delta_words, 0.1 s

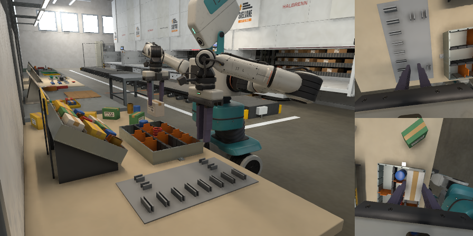R -113 250 1279, -1 100 1, 86 1 52, 52. L 91 273 794, 0 100 0, -52 0 85, 24. Base. Camera 1259, 0 25 97, 100 -1 0

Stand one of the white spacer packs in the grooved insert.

R right 16 down 13 near 5 tipright 1 close 10 L right 0 B500500500
